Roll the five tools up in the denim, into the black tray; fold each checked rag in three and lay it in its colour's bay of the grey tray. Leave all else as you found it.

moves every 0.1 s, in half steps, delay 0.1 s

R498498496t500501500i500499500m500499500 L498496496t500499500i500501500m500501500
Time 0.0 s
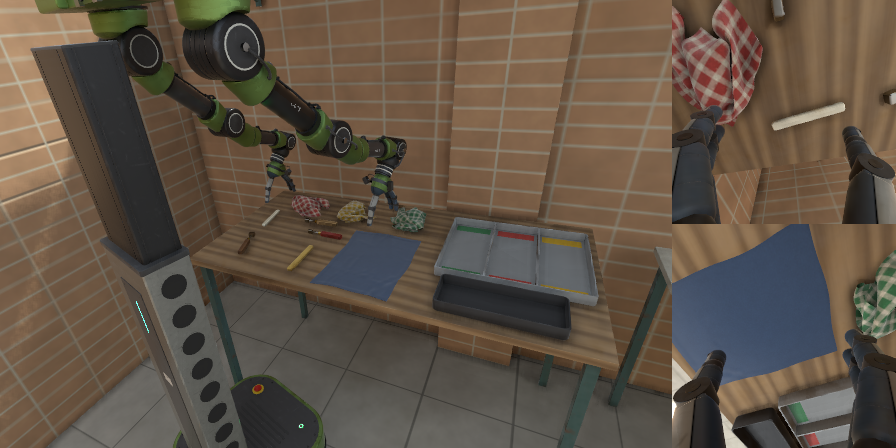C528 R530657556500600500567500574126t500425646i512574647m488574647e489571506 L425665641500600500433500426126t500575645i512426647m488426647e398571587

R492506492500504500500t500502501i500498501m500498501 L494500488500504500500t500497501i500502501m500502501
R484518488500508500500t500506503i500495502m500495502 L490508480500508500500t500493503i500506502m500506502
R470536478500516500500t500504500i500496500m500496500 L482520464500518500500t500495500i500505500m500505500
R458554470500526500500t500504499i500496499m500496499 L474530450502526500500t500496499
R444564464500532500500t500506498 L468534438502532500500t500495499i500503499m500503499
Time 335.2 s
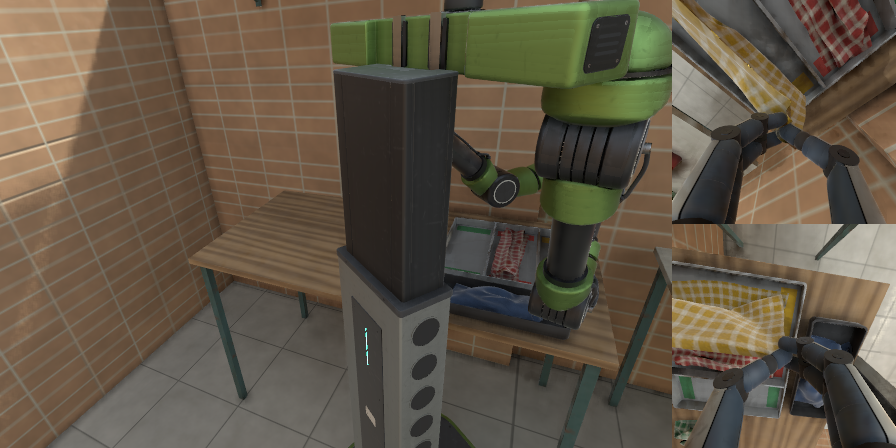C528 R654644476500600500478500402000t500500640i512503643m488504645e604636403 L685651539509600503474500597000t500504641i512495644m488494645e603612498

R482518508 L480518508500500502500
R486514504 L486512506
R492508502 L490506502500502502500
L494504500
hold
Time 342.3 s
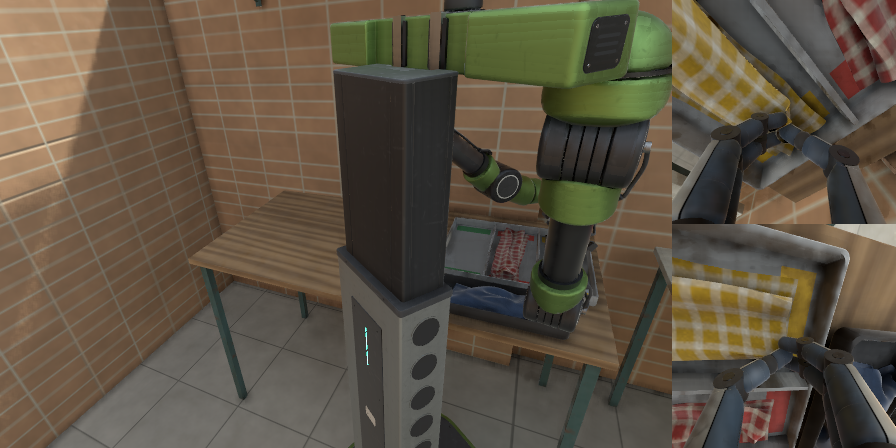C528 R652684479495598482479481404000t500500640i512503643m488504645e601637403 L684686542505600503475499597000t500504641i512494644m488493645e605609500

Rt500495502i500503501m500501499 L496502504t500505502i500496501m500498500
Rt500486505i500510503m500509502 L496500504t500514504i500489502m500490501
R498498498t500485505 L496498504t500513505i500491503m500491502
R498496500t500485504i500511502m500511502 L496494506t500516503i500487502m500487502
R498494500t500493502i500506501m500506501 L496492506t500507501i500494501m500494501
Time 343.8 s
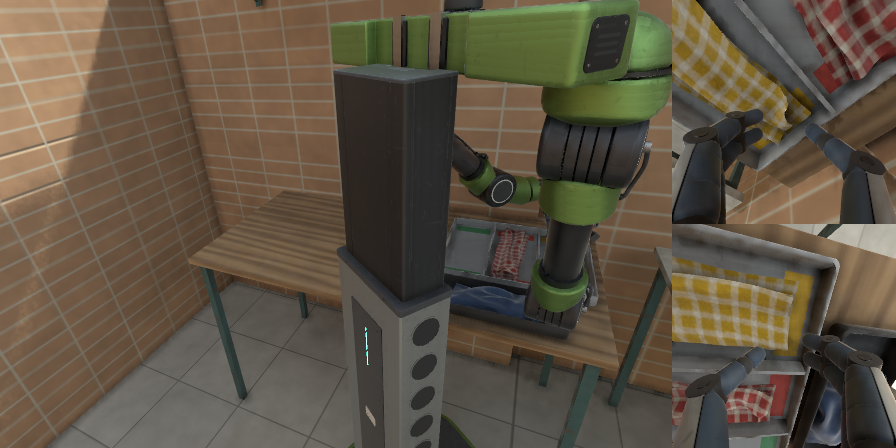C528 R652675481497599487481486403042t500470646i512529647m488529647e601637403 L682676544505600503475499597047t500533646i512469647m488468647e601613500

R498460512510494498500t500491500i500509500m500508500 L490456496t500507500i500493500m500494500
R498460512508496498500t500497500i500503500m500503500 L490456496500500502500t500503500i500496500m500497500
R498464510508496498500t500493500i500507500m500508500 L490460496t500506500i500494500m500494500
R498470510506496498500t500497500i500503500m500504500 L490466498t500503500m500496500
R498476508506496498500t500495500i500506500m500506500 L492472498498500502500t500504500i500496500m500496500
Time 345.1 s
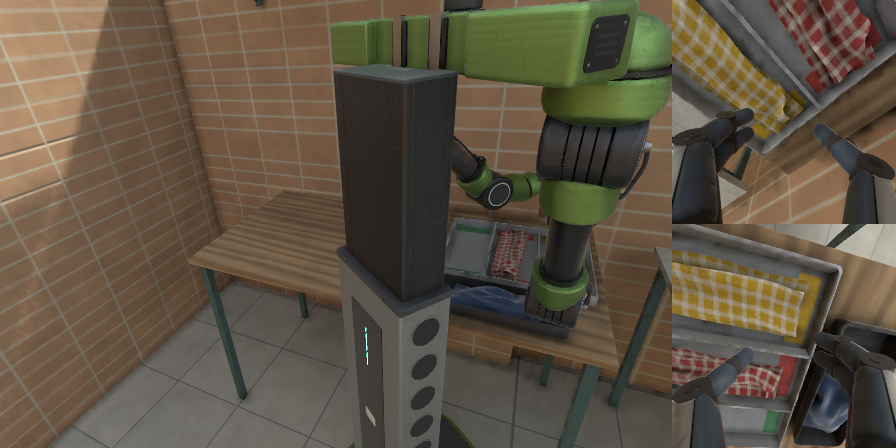C528 R652666485500600494485494401065t500458646i512541647m488540647e602636404 L680666543503600502475499597066t500542646i512459647m488459647e600614500

R504490482502494500500 L472492504500498500500
R510482470504492500500 L450488506500494502500
R514476460506488500500 L434484508498492502500
R518474456506488500500 L424482510498492502500
R518472454506486500500 L422482510498492502500
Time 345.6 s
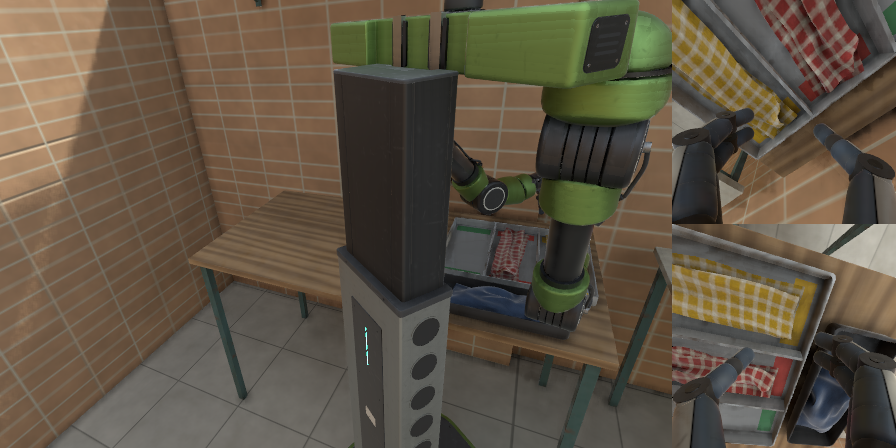C528 R653664481500600496488496401066t500458646i512541647m488540647e601637402 L674664544503600502472499596066t500542646i512459647m488459647e595618500

R516476458504488500500 L426484510498494504500
R514478462504488500500 L434486510498494504500
R512482470504490500500 L448488508
R508486478 L462490506500496502500
R504490486 L476492504
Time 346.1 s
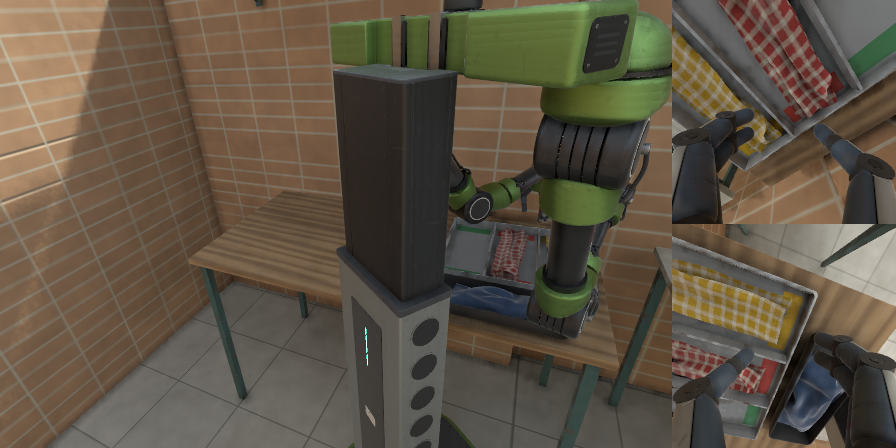C528 R657659474500600500497500400066t500458646i512541647m488540647e602638399 L660662546501600500468500595066t500542646i512459647m488459647e586625499

hold
L494498498
hold
hold
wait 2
L500498498
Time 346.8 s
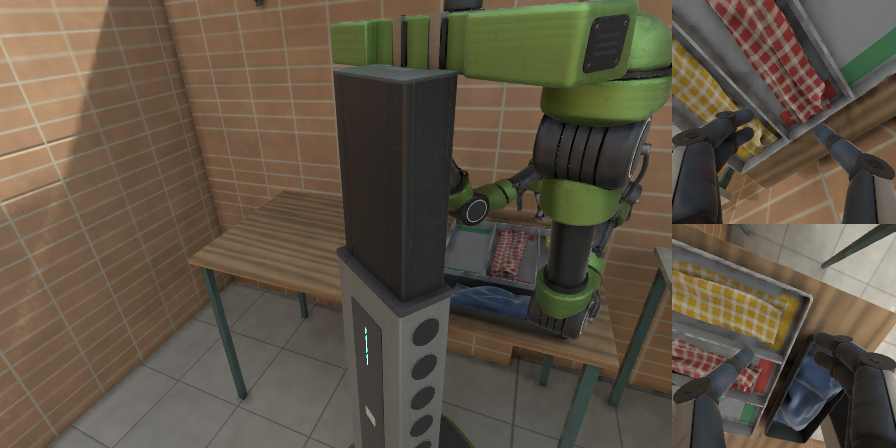C528 R657658472500600500498500400066t500458646i512541647m488540647e602638398 L658661547500600500467500595066t500542646i512459647m488459647e585626499

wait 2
B499502503
B498509514
B496518528
B493527543
B490535555
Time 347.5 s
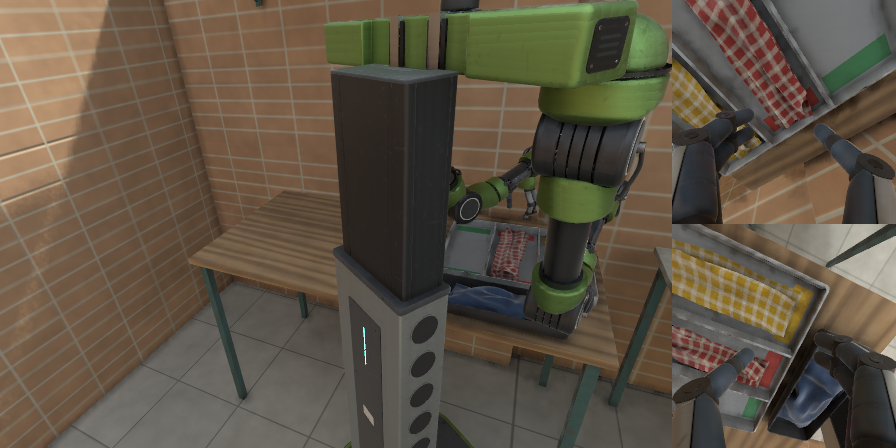C528 R652658481499600501504501400066t500458646i512541647m488540647e600638404 L648661556500600501462499593066t500542646i512459647m488459647e579626504

R492498506 B488541565
B487545571
B486546574
B486545573
L500498496 B487543570
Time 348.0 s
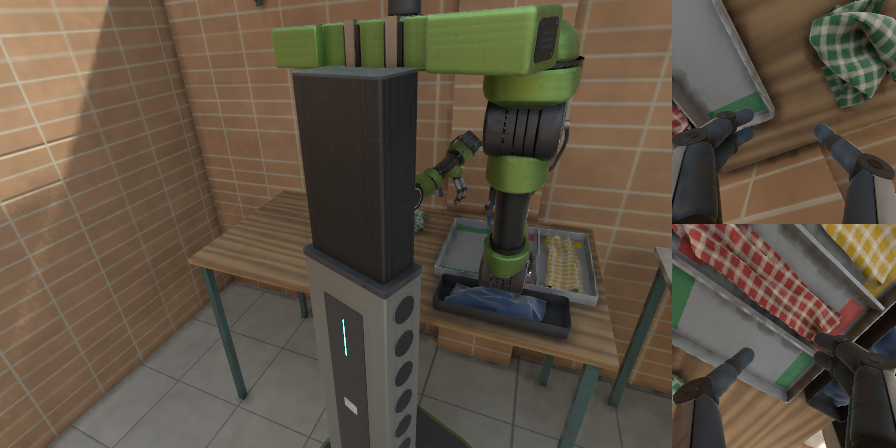C528 R616658524500600500529500404066t500458646i512541647m488540647e587638433 L594661595500600500440500580066t500542646i512459647m488459647e543626525

B489539563
B491533553
B493525540
B496516526
B498507511
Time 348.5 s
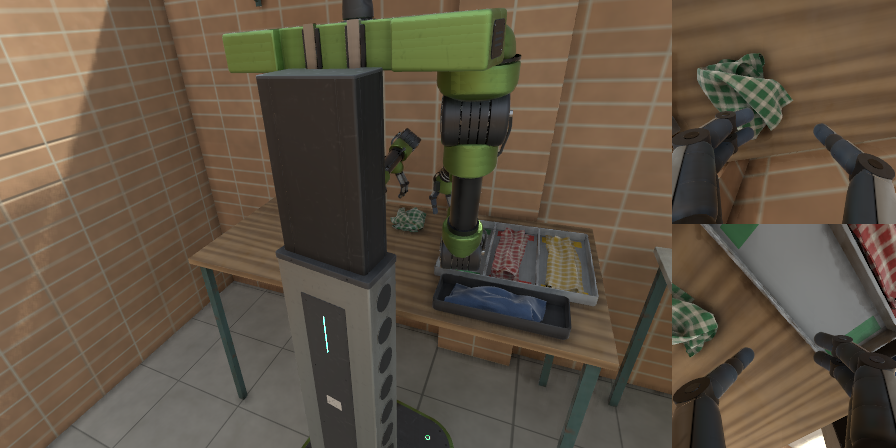C528 R582658549500600500547500412066t500458646i512541647m488540647e570638456 L546661615501600500426500567066t500542646i512459647m488459647e507626537

hold
hold
hold
hold
hold
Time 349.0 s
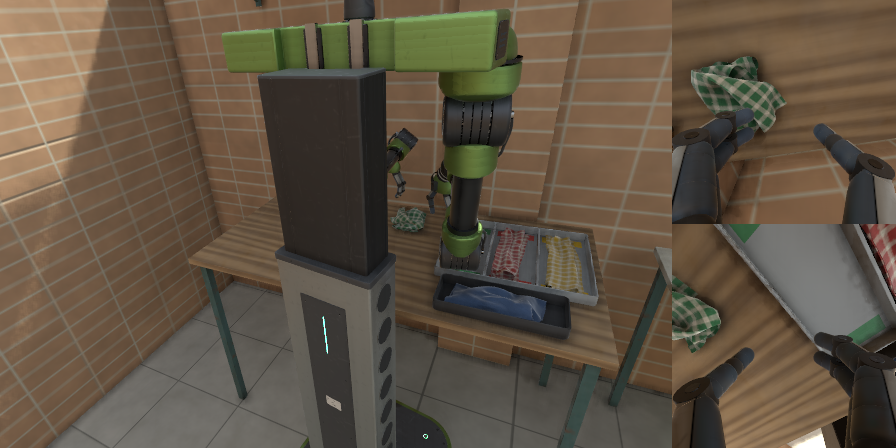C528 R581658549500600500548500412066t500458646i512541647m488540647e568638458 L545661615500600501425500566066t500542646i512459647m488459647e504626538

hold
hold
hold
L502508498
L504518498500502500500t500495500i500504500m500504500
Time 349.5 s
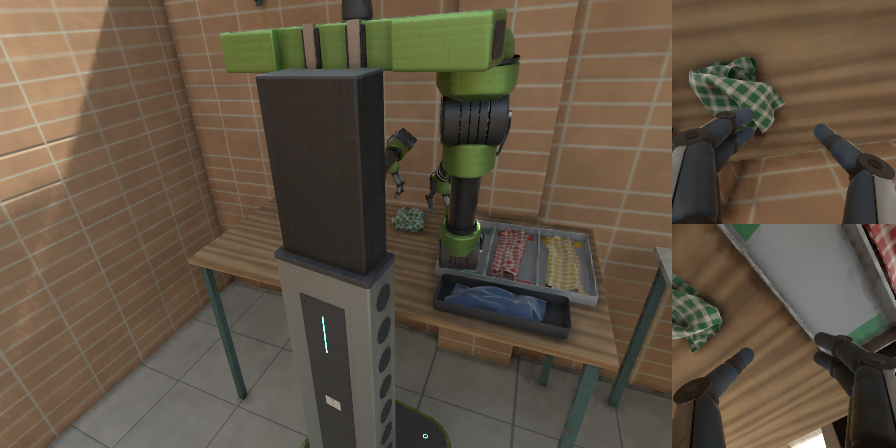C528 R581658550500600500548500412066t500458646i512541647m488540647e568638458 L544661615500600501425500566066t500542646i512459647m488459647e504626538

L506534500498504498500t500497500i500503500m500503500
L508546500t500491500i500509500m500509500
L510554500498506498500t500495500i500505500m500505500
L510558500t500492500i500508500m500508500
L512558500498506498500
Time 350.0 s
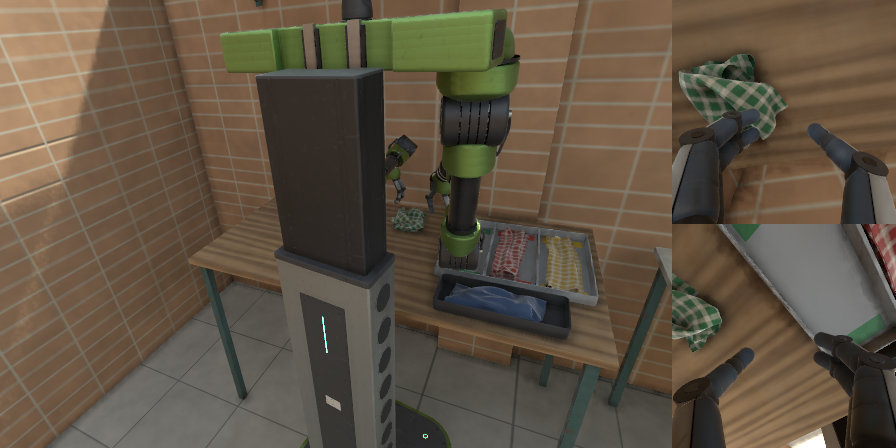C528 R581658550500600500548500412066t500458646i512541647m488540647e568638458 L546669615501600499427501568052t500534646i512466647m488466647e504626537

L510558500498506498500t500495500i500506500m500505500
L510558498t500495500i500506500m500506500
L508558496500504498500t500495500i500506500m500506500
L506554494t500495500i500505500m500506500
L504550494t500494499i500505499m500505499
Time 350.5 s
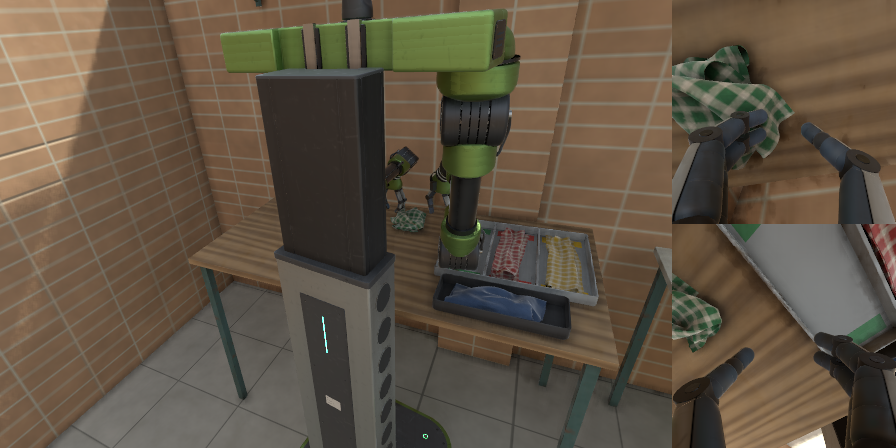C528 R581658550500600500548500412066t500458646i512541647m488540647e568638458 L548681615502600498429503571035t500527646i512474647m488474647e504626537

L502542496t500499500i500501500m500501500
L500534498m500501500
L500526498t500501500
L500518498
L498512498
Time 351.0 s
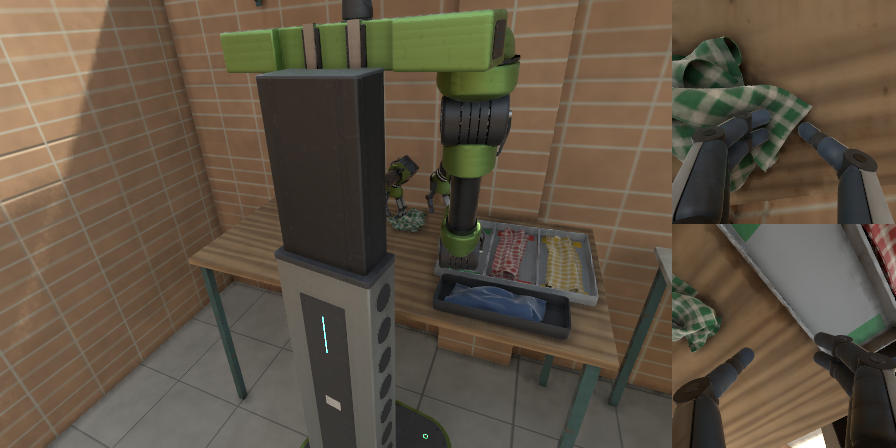C528 R581658550500600500548500412066t500458646i512541647m488540647e568638458 L548689615502600498429503571031t500524645i512477647m488477647e504626537

hold
L498504498
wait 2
L496498498500496502500m500499500
L494494498500492502500t500501501
L490490494500482502500
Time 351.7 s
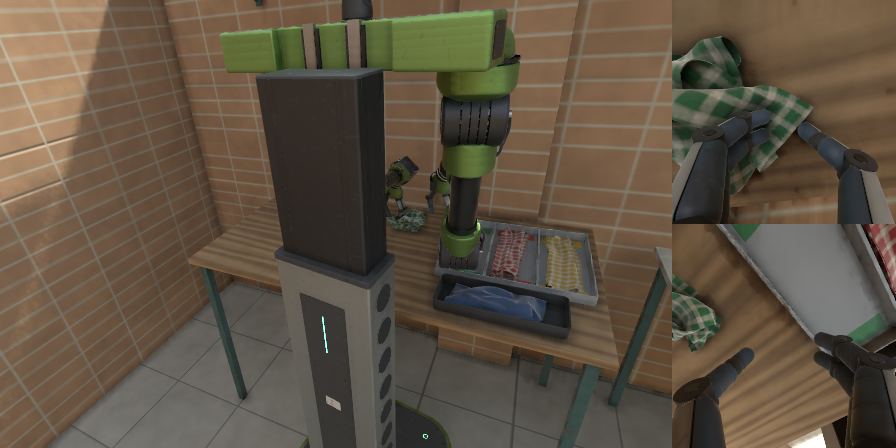C528 R581658550500600500548500412066t500458646i512541647m488540647e568638458 L549689615502600498429503571030t500524645i512477647m488477647e504626537

L484486490500472502500t500501500m500499500
L480490484500464502500
L480498482500462500500
L484508486500472500500
L490514490500482500500
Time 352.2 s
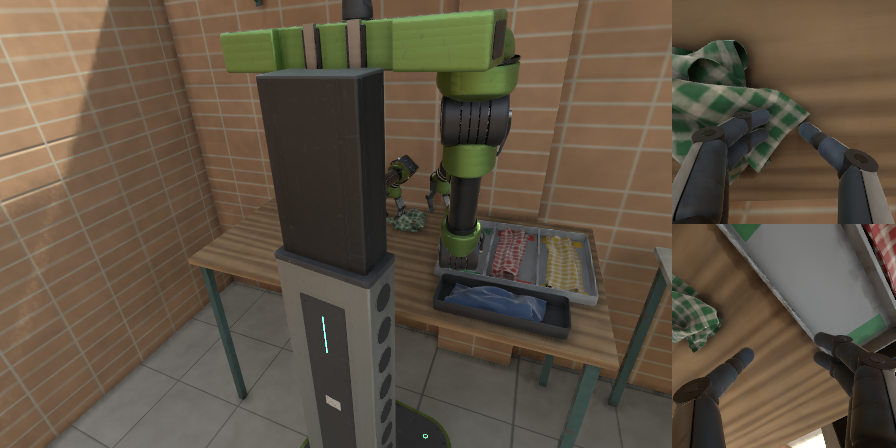C528 R581658550500600500548500412066t500458646i512541647m488540647e568638458 L546688613501600499418502557032t500525645i512476647m488476647e504626537

L496516494m500501500
L498512498
hold
Lt500499500
hold
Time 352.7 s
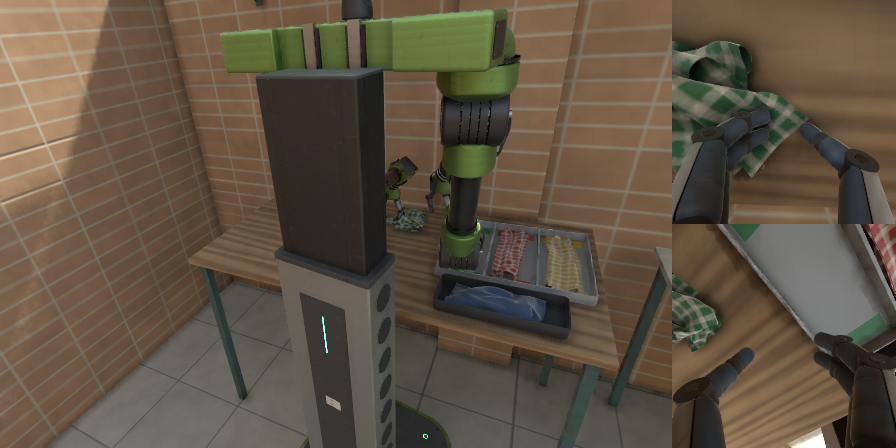C528 R581658549500600500548500412066t500458646i512541647m488540647e568638458 L545689612502600499413502550032t500526645i512477646m488476647e504625538

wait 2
L498512496t500498500i500502500m500502500
L498514496t500493498i500506498m500506498
Lt500485495i500512497m500512497
Lt500478491i500517494m500517494
Lt500479491i500516495m500516495
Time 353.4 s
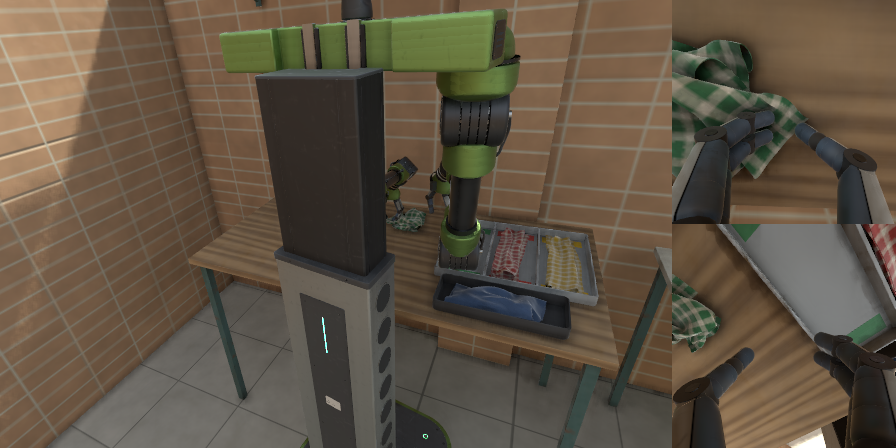C528 R581658550500600500548500412066t500458646i512541647m488540647e568638458 L545690612502600499413502550016t500517642i512484644m488483644e504625538

Lt500486494i500512496m500512496
Lt500493498i500507499m500507499
Lt500496500i500505500m500504500
Lt500495500
Lt500496500i500505500m500504500
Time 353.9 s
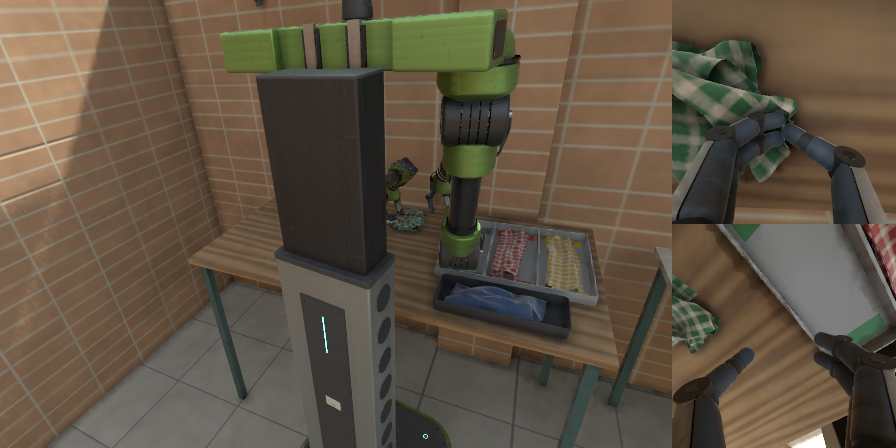C528 R581658550500600500548500412066t500458646i512541647m488540647e568638458 L545691612502600499413502550000t500506640i512492642m488493642e504625538

Lt500494498i500506499m500505499
Lt500494498
Lt500491497i500508498m500508498
Lm500507498
Lt500488494i500512496m500511496
L496506496t500488494
L496504496t500487493i500512495m500512495
hold
Lt500487493i500512495
L498502498
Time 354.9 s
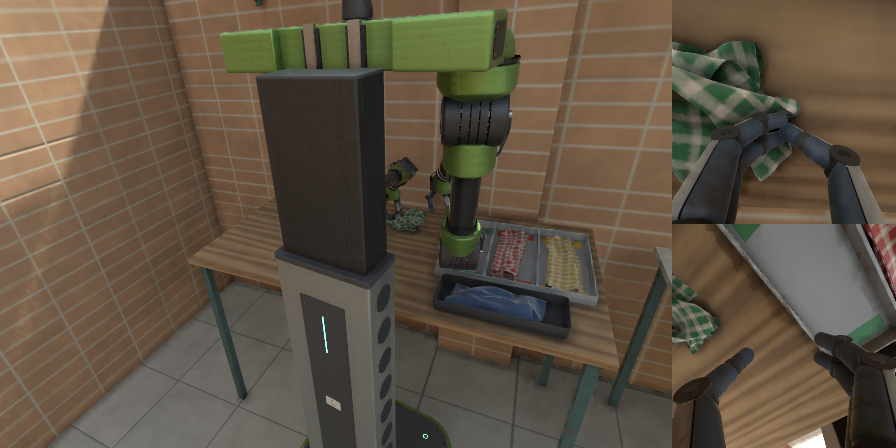C528 R581658550500600500548500412066t500458646i512541647m488540647e568638458 L545690612502600499413502550000t500504640i512495643m488495643e504626538

hold
hold
Lm500512495
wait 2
L498498496t500486493i500512495
L498490496
L496476496500502502500m500510495
L496466498t500486493i500512494
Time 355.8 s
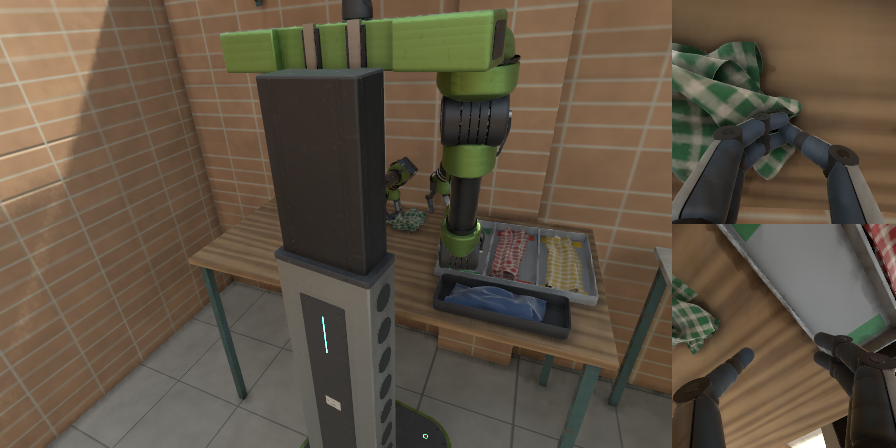C528 R581658550500600500548500412066t500458646i512541647m488540647e568638458 L545690612502600499413502550000t500503640i512496644m488498643e504626537

L496458498502502502500i500512494m500511495
L496456496502502502500t500487493i500512494
L496454496m500512494
L496458498500502502500
L496470498
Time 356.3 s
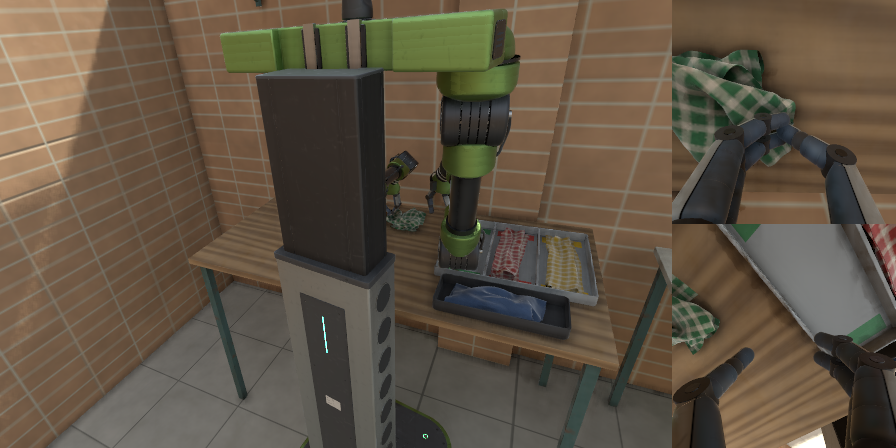C528 R581658550500600500548500412066t500458646i512541647m488540647e568638458 L544683612500600500414501551000t500501640i512497643m488497644e503626536

Li500513494
L498492498
Lt500487493
hold
Lt500486492
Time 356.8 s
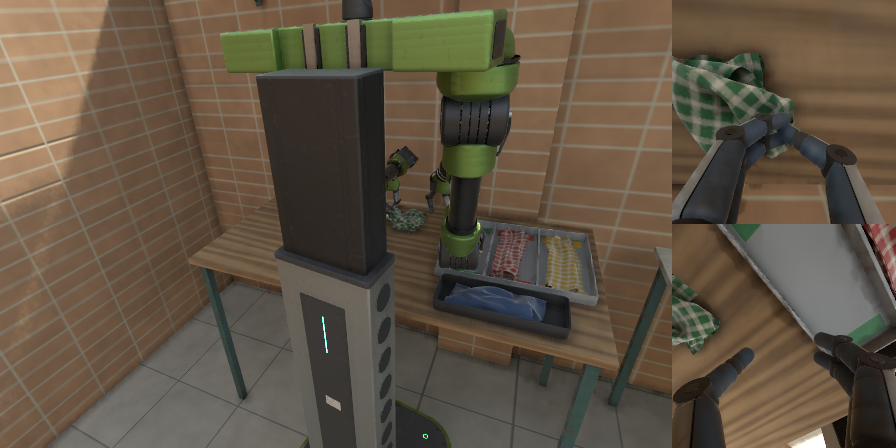C528 R581658550500600500548500412066t500458646i512541647m488540647e568638458 L543679612500600499414500552000t500501641i512498644m488497643e503626536

L498494498502500500500m500513494
L498488498
L496480496504502498500
L494472496504504498500
L492462494504504498500
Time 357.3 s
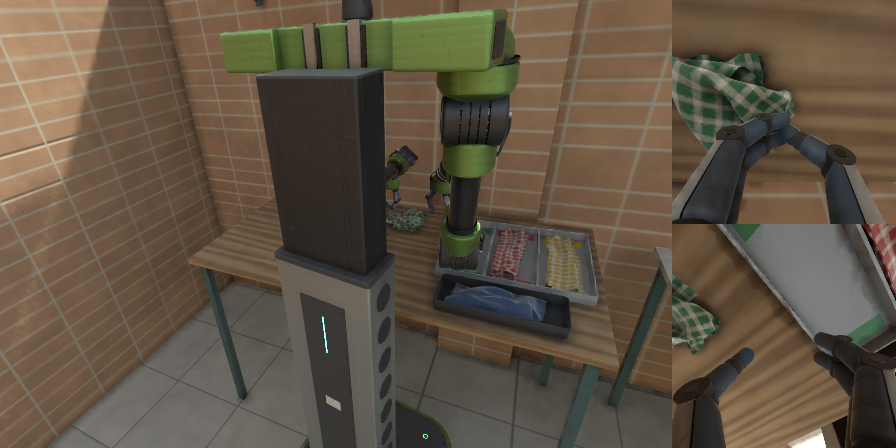C528 R581658550500600500548500412066t500458646i512541647m488540647e568638458 L543678612500600500414500552000t500501641i512498644m488498644e503627536

L488454494506504498500
L488446494506506498500
L486442494508506496500
L486442492508506496500
L484442492508506496500
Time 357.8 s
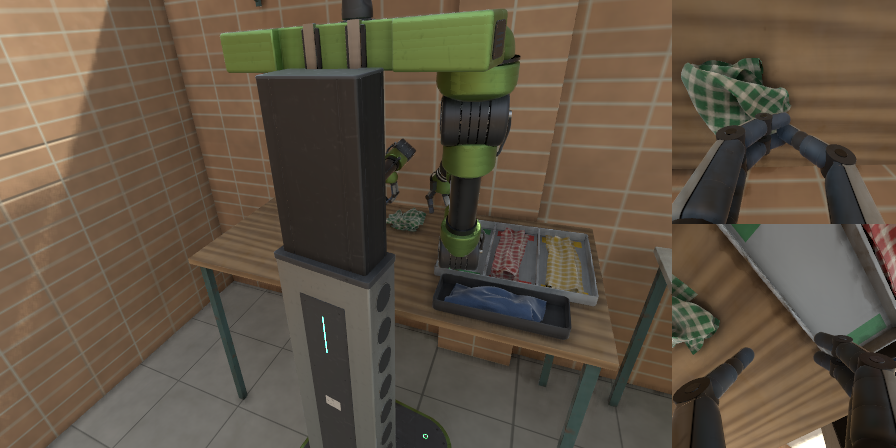C528 R581658550500600500548500412066t500458646i512541647m488540647e568638458 L542669611502600504416499555000t500501641i512498644m488498644e501629534

L482442492508506498500
L480442492508506498500
L478444492508506498500
L476444490508508496500
L472446490508508496500
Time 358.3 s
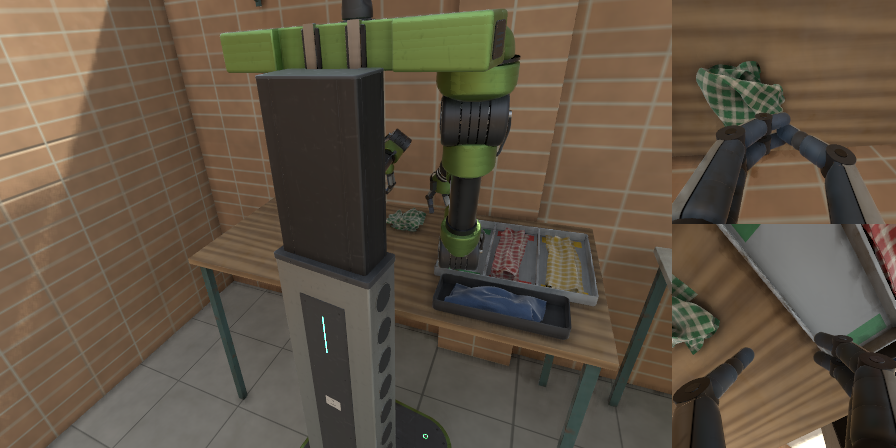C528 R581658550500600500548500412066t500458646i512541647m488540647e568638458 L538657610504599510419498558000t500501641i512498644m488498644e498631531

L468450488508508498500
L464452488508508498500
L462454488510508498500
L458456488510510498500
L458458488510510498500
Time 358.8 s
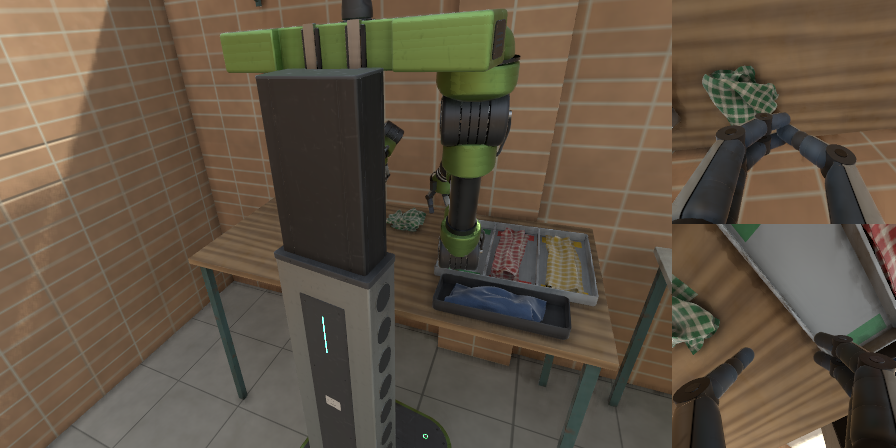C528 R581658550500600500548500412066t500458646i512541647m488540647e568638458 L532647608507599515422496562000t500501641i512498644m488498644e495633528

L458456488510510498500
L458456486510508498500
L458456488510508498500
L456456486510508498500
L458456486510508498500
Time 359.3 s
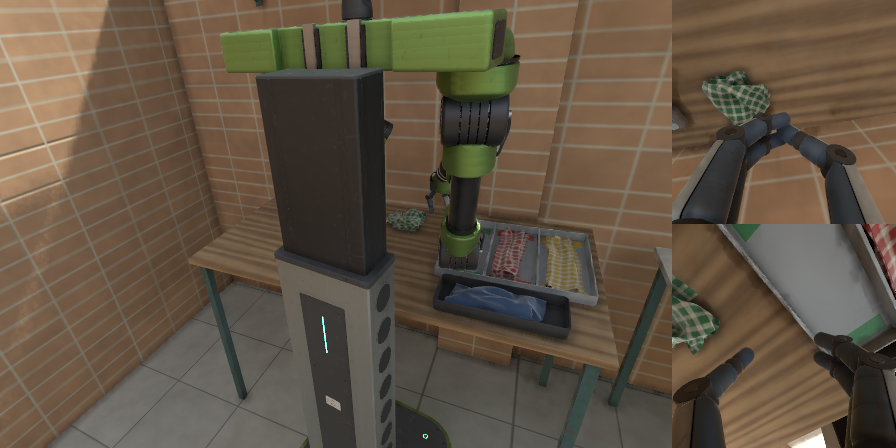C528 R581658550500600500548500412066t500458646i512541647m488540647e568638458 L524639606510597522426493567000t500501641i512498644m488498644e490635524

L458456486510508498500
L460460488510508498500
L462462490508508498500
L468466490508508498500
L472472490506506500500
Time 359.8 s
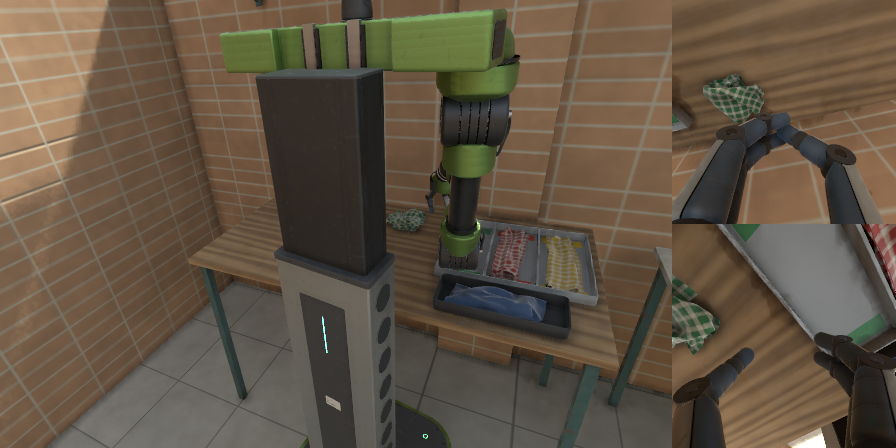C528 R581658550500600500548500412066t500458646i512541647m488540647e568638458 L516631605513595527430490570000t500501641i512498644m488498644e486636522

L478478492506504500500
L484482494504504500500
L490486496
L494492496
hold
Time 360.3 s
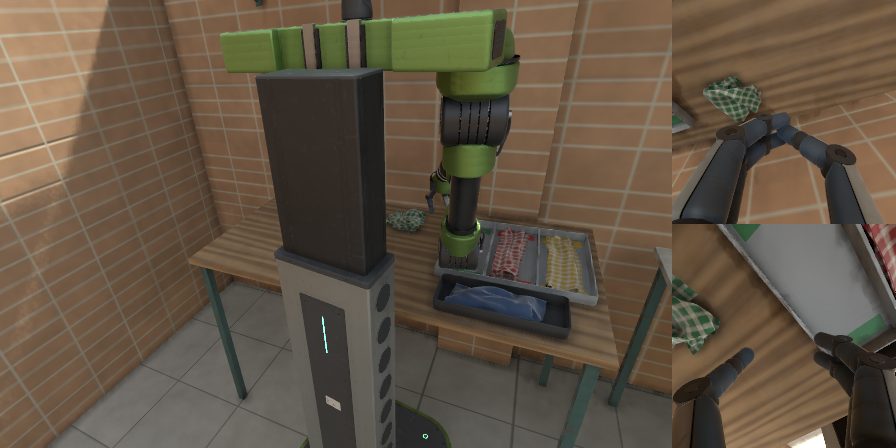C528 R581658550500600500548500412066t500458646i512541647m488540647e568638458 L512626604515594530432487572000t500501641i512498644m488498644e485637521

hold
hold
L510512500498498500500t500488493i500511494m500511494
L524530506494494500500t500498499i500503498m500502498
L544554512488490502500t500509504i500492502m500492502
L558572518484488502500t500512505i500490503m500490503
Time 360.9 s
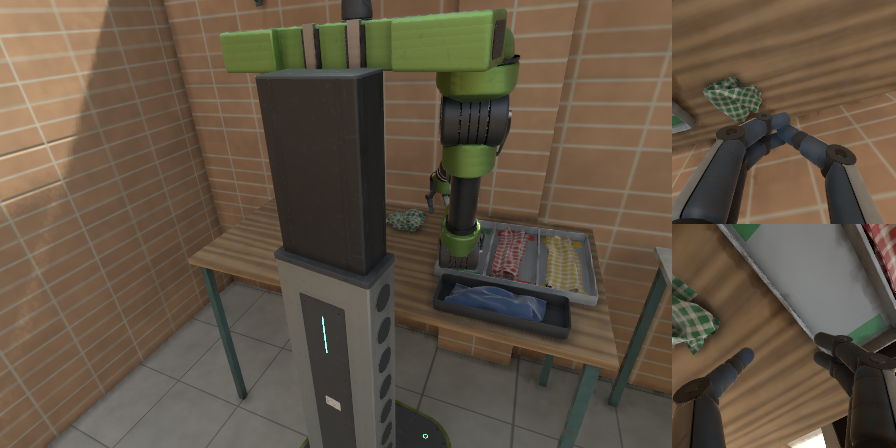C528 R580658550500600500548500412066t500458646i512541647m488540647e568638458 L513628604514595529432488572000t500502641i512498644m488497644e485637521

L568584520482486502500t500515504i500487502m500487502
L572590520480484504500t500508502i500493501m500493501
L574592522480484504500t500510500i500490500m500490500
L572592520480484504500t500504500i500496500m500496500
L570592520480484504500t500509500i500490500m500490500
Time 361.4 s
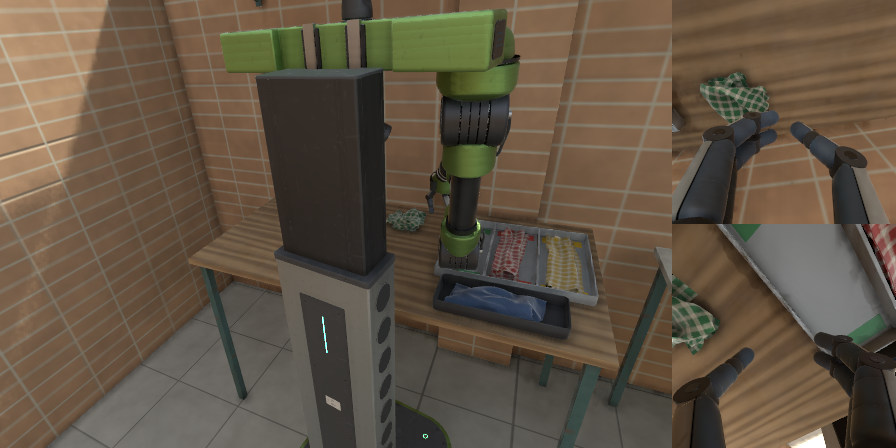C528 R581658550500600500548500412066t500458646i512541647m488540647e568638458 L525644608510598518425495566015t500517645i512485646m488485646e490635525

L570592520482484504500t500504500i500496500m500496500
L568594518482484504500t500508500i500492500m500492500
L564594516484486504500t500504500i500496500m500496500
L552588512486490504500t500505500i500495500m500495500
L540578508488496504500
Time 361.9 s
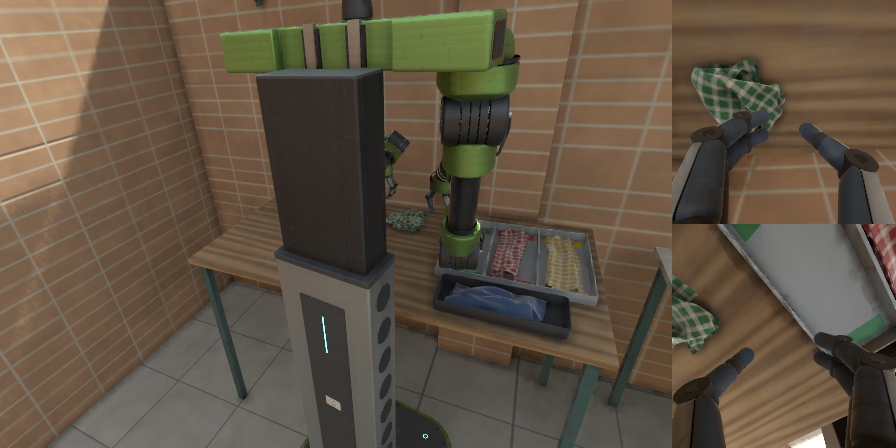C528 R581658550500600500548500412066t500458646i512541647m488540647e568638458 L539663612505600506418501558034t500527646i512475646m488475646e499630533

L528564502490498504500
L518548500
L510530498
hold
hold
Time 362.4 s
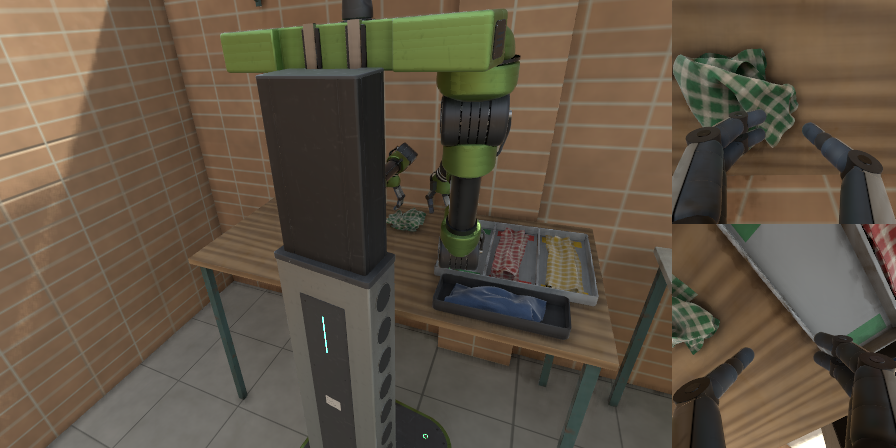C528 R581658550500600500548500412066t500458646i512541647m488540647e568638458 L545676613502600499417502556040t500529646i512472646m488472646e504626537

hold
hold
L498504498t500499500i500501500m500501500
L498510496i500500501m500499500
L498522494500498500500t500496499i500503500m500503500
L498528494t500497500
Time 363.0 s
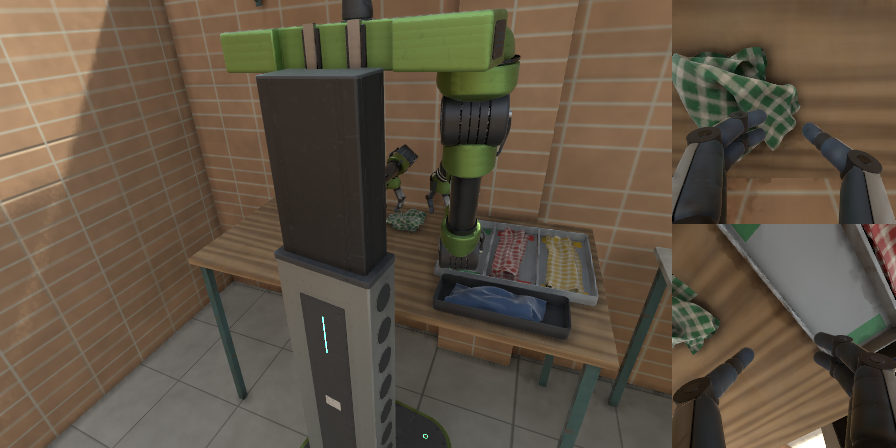C528 R581658550500600500548500412066t500458646i512541647m488540647e568638458 L545678613502600499417502556038t500528645i512473647m488472646e503626537

L496534492498496500500t500496499i500503499
L496536492t500492498i500506498m500506499
L496538492t500499500i500502500m500501500
L498536494500498500500t500496499i500504499m500503499
L498532496t500503502i500498501m500499501
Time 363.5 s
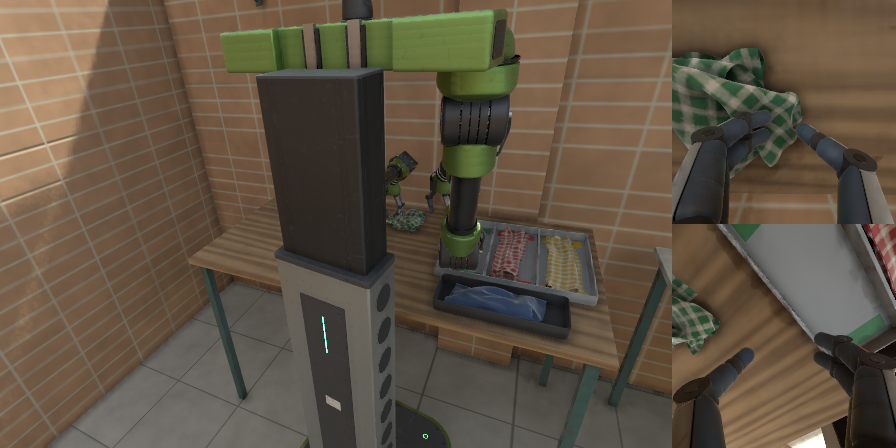C528 R581658550500600500548500412066t500458646i512541647m488540647e568638458 L545685612502600498416503554028t500522644i512478646m488477646e503626537

L498528498
L498522498t500503501i500498501
L498514498
L500508498
hold
